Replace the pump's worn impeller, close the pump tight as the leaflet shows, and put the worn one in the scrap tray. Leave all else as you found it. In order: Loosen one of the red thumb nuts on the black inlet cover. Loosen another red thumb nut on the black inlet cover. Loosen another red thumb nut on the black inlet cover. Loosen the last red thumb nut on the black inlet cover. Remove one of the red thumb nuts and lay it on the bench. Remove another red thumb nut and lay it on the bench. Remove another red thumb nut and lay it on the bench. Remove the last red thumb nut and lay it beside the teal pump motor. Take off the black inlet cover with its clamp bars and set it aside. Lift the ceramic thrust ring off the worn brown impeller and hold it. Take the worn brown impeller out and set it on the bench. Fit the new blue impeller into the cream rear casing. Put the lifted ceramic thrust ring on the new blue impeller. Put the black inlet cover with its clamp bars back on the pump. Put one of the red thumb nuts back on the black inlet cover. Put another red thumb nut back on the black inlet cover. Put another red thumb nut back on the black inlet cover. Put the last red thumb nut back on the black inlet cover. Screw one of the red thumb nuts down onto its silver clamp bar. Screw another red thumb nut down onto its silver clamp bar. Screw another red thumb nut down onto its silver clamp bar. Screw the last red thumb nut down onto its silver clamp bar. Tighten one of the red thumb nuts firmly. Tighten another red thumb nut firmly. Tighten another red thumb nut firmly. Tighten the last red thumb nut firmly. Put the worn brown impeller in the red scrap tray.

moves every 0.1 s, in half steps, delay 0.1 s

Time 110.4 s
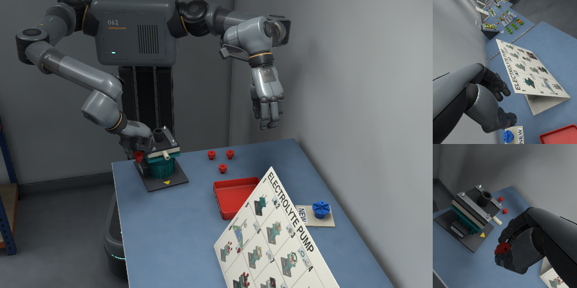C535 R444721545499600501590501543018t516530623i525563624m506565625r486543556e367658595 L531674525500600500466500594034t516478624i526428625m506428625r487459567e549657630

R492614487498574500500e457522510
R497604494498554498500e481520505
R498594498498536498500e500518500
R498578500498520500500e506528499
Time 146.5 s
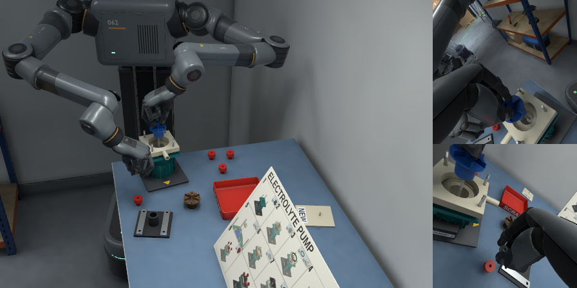C535 R444736547500600500600500503010t516532623i524557624m506559625r486543556e353672599 L457713581500600500600500503008t516466623i525441625m506443625r486457556e550678634

hold
Lm500510495
Rm500494497
L500500500
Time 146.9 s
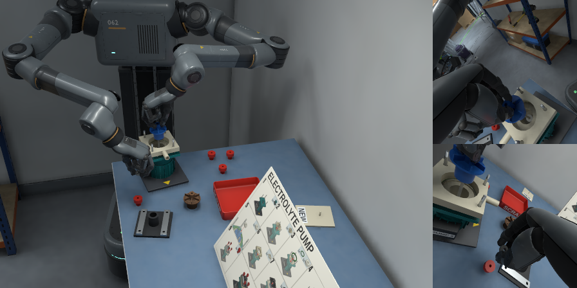C535 R444736547500600500600500503009t516532623i524558624m506559625r486543556e353672599 L457714581500600500600500503008t516466623i525441625m506443625r486457556e550678634

L500502500
L500506500
L500508500
L500510500
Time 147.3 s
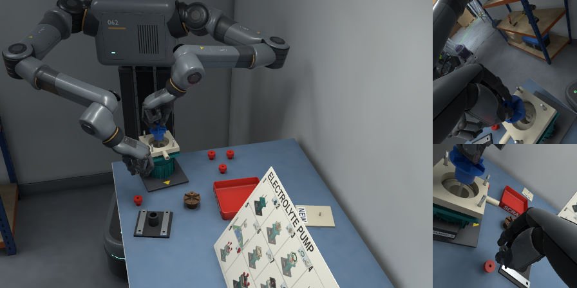C535 R444736547500600500600500503009t516532623i524558624m506559625r486543556e353672599 L457715581500600500600500503008t516466623i525441625m506443625r486457556e550678634

L500510500
L500510500
L500510500
L500510502
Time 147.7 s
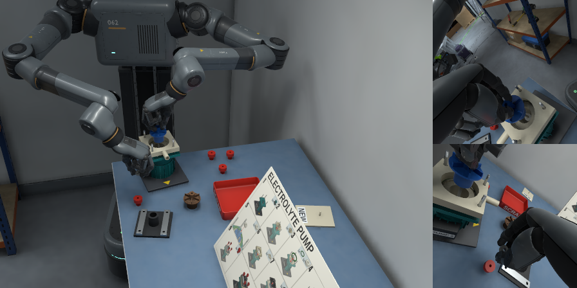C535 R444736547500600500600500503009t516532623i524558624m506559625r486543556e353672599 L457717581500600500600500503008t516466623i525441625m506443625r486457556e550679635

L500510502
L500512500
L500512500
L500510500
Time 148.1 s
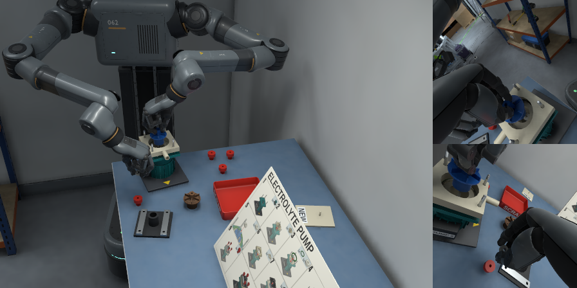C535 R444736547500600500600500503009t516532623i524558624m506559625r486543556e353672599 L457720581500600500600500503008t516466623i525441625m506443625r486457556e550680635

L500510502t503485495
L500510502
L500510500
L500510500
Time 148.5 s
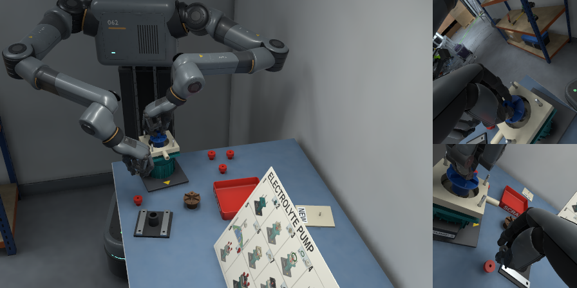C535 R444736547500600500600500503009t516532623i524558624m506559625r486543556e353672599 L457722581500600500600500503008t517466623i525441625m506443624r486457556e550681636

L500510500
L500510500
L500510502
L500510502
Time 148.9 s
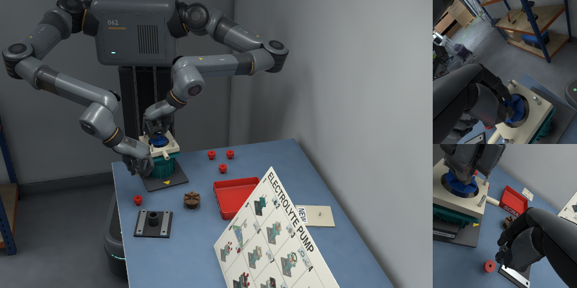C535 R444736547500600500600500503009t516532623i524558624m506559625r486543556e353672599 L457725581500600500600500503008t517466624i525441625m506443624r486457556e550682636

L498510502
L498510500
L500510500t501485495
L500510500
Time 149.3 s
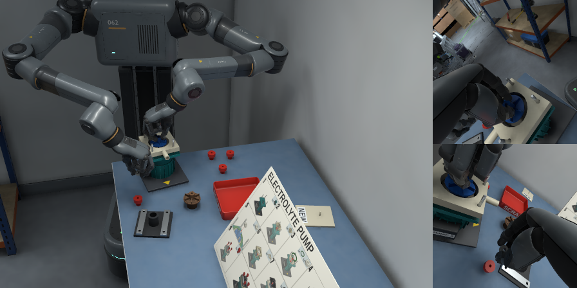C535 R444736547500600500600500503009t516532623i524558624m506559625r486543556e353672599 L457727581500600500600500503008t517466624i525441625m506444624r486457556e549683636

L500510502
L500510502
L500510500
L498510500
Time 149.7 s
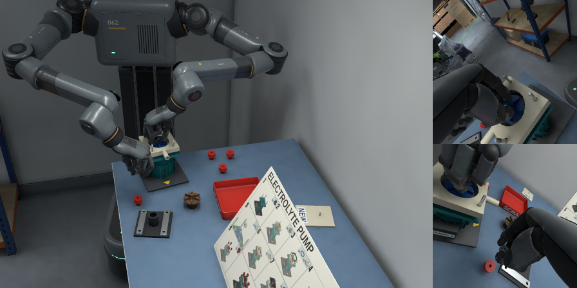C535 R444736547500600500600500503009t516532623i524558624m506559625r486543556e353672599 L457729581500600500600500503008t517466624i525441625m506444624r486457556e549684636

L500510500
L500498500
L500498500
hold
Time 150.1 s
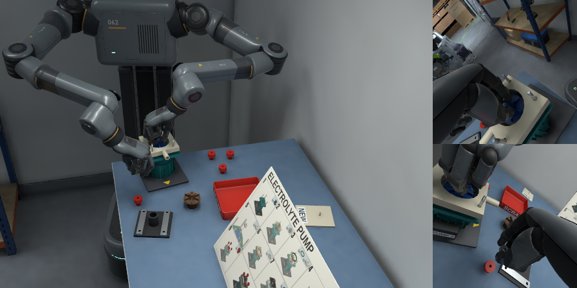C535 R444735547500600500600500503009t516532623i524558624m506559625r486543556e353672599 L457730581500600500600500503008t517467624i525442624m506444624r486457556e549684636

hold
hold
hold
L500500500500498500500t500489497i500505498m500506497
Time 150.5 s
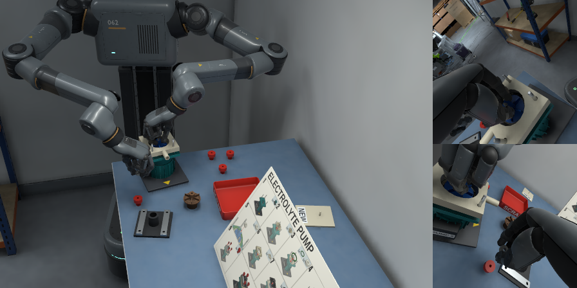C535 R444736547500600500600500503009t516532623i524558624m506559625r486543556e353672599 L457730581500600500600500503008t517467624i525442624m506444624r486457556e549684636

L500500502500496500500t500496499i500502499m500502499
L500500502500496500500t500501500i500499500m500499500
L500500502500494500500t500501500i500499500m500499500
L500500500500494500500t500502500i500498500m500498500
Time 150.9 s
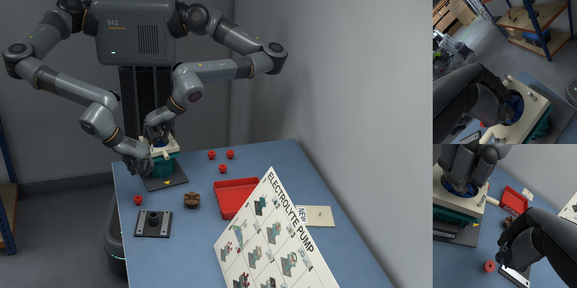C535 R444736547500600500600500503009t516532623i524558624m506559625r486543556e353672599 L457730581500600500600500505010t517468624i525441624m506443624r486457556e550684637

L500498500500494500500t500502500i500498500m500498500
L500494500500494500500t500505500i501494500m500492500r500501502
L500488500500496500500t500506500i501493500m500490500r500501505
L500470500t500504500m500493500r500501505
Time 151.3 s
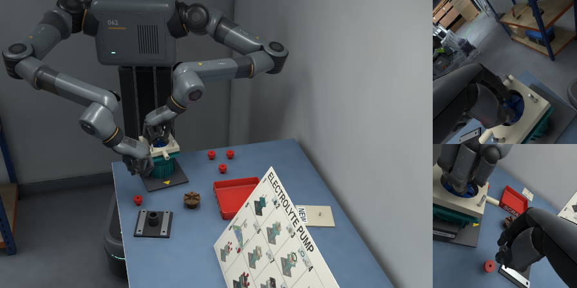C535 R444736547500600500600500503009t516532623i524558624m506559625r486543556e353672599 L457730581500600500599500510016t517471624i525438624m506440624r486457556e550684638

L500450498500492500500i500498500r500501505
L506434489500460498500r500501505
Rt502509497 L515424476500424498500r500501505
L530424453500402500500t500499500
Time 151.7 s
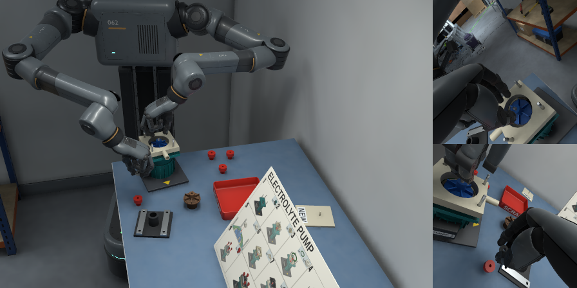C535 R444736547500600500600500503009t516532623i524558624m506559625r486543556e353672599 L457720580500600500597500524026t517475624i525433624m506433624r487459563e552679638

L544428431500396500500
Rt500507498m500495498 L556436415500400500500
R500498498m500496498 L566442411500406500500
R500480500500506500500 L580444424500412498500
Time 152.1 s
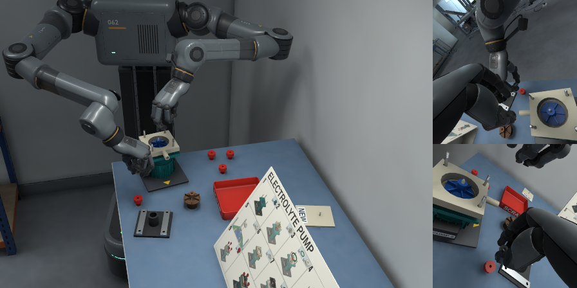C535 R444735547500600500600500503009t518533623i524558625m506559625r486543556e353672599 L466704566500600500555500583025t517474624i525433624m506433624r487459566e553672638

R501458504500512500500r500500501 L592442440500416498500
R504436516500518500500 L603442459498426498500
R511424531500522500500 L610446468500440498500
R520430554500526502500 L609452460500454498500
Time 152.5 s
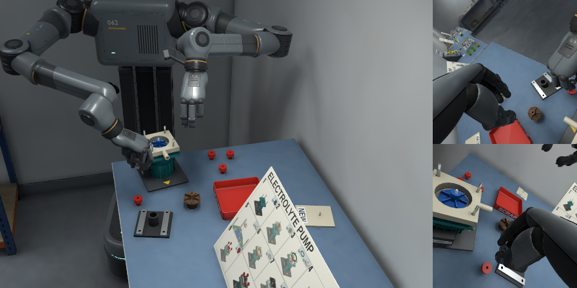C535 R444727548500600500600500494009t517533623i524558625m506559625r486543557e350667600 L486691552499600500496500600025t517474624i525433624m506433624r487459566e552668636

R529444575500528502500t500508498m500494498e473448512 L605456444500468498500
R533468590500528500500t500509498i500496499r500500499 L601460433500478498500e494486485
R535490598500530500500 L597464429500486498500e489486479
R534504594500528500500e498506500 L591468430e488490475
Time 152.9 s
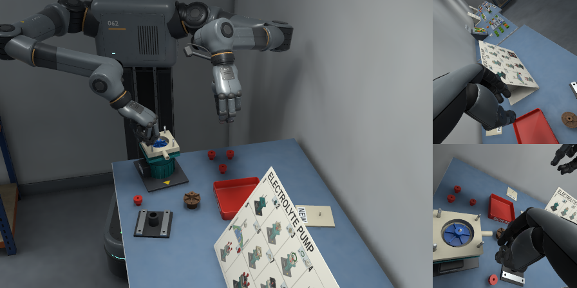C535 R450715563499600500597501474009t517533623i524558625m506559625r486543557e345657602 L509681541499600500470500595025t517474624i525433624m506433624r487459566e552664635

R528516583502524500500e506526497 L585472435500498500500e485492470
R520530554502518500500e509534495 L571478445
R510540527500510500500e508534497 L551486460500500498500
R504538512500504500500e502528500 L527494478
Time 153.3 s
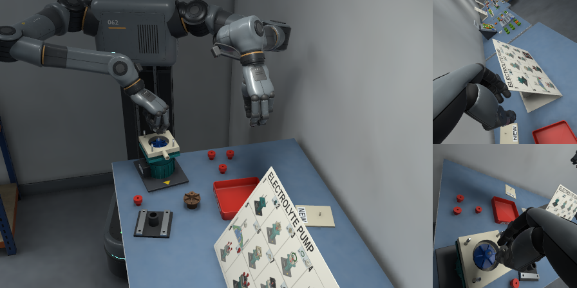C535 R456719580499600500590501457009t517533623i524557625m506559625r486543556e345660601 L527674527499600500466499594025t517474624i525433624m506433624r487459566e549662629

R499528504t499506498i500498499m500495498e502516500
R498516502e500508500
hold
Rr500500501 L500498500
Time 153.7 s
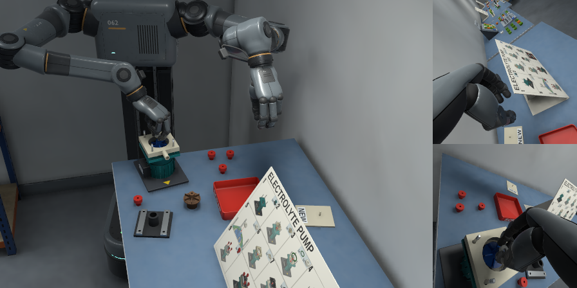C535 R457725582499600500590501456009t517532623i524557624m506559625r486543556e346665601 L530674525500600500466500594025t517474624i525433624m506433624r487459566e548661628

hold
hold
R500500498
R500502498
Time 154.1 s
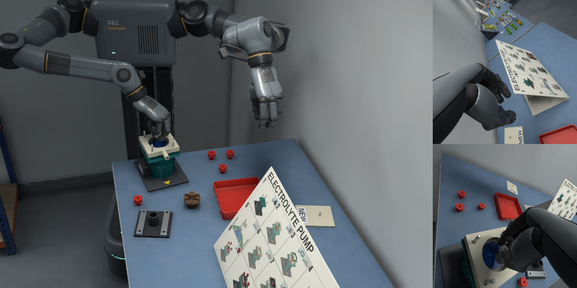C535 R457725581499600500590501456010t516532623i524557624m506559625r486543557e346664601 L531674524500600500466500594025t517474624i525433624m506433624r487459566e548661628

R500506500
R500508500
R500508500
R498508500
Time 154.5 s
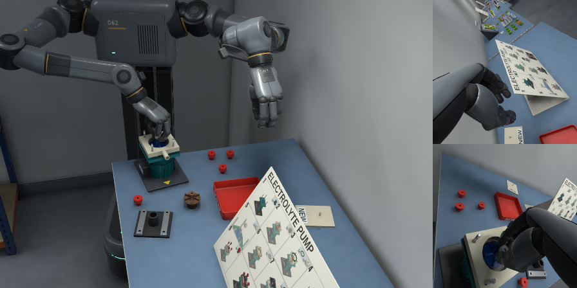C535 R457726581499600500590501456010t516532623i524557624m506559625r486543557e346665601 L531674525500600500466500594025t517474624i525433624m506433624r487459566e548661628

R498510500
R500510500
R500500500
hold
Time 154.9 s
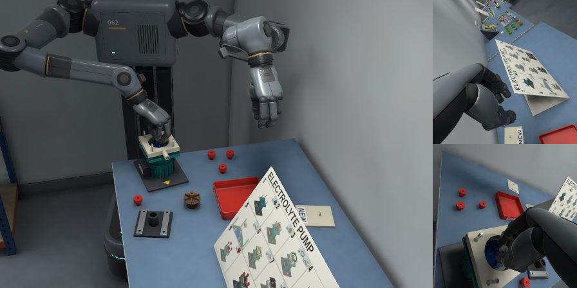C535 R457728582499600500590501456009t516532623i524558624m506559625r486543557e346666601 L531674525500600500466500594025t517474624i525433624m506433624r487459566e548661628

hold
hold
hold
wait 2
R498500500
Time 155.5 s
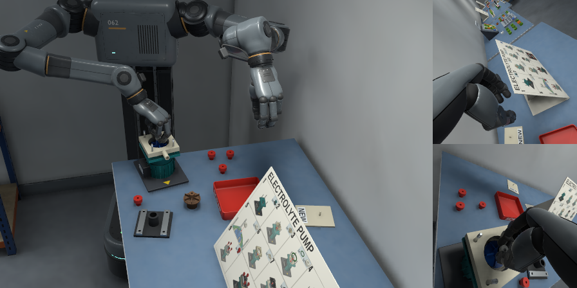C535 R457727581499600500590501456010t516532623i524558624m506559625r486543557e346666601 L531674525500600500466500594025t517474624i525433624m506433624r487459566e548661628

R498504500
R498506500
R498508498t501508498m500494497
Rt501509498
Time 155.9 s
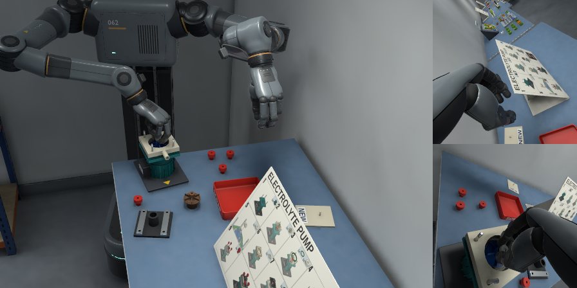C535 R457728581499600500590501456009t516532623i524558624m506559625r486543557e346667601 L531674525500600500466500594025t517474624i525433624m506433624r487459566e548661628

Ri500497499m500493497r500500499
R498502500
Ri500496499
hold
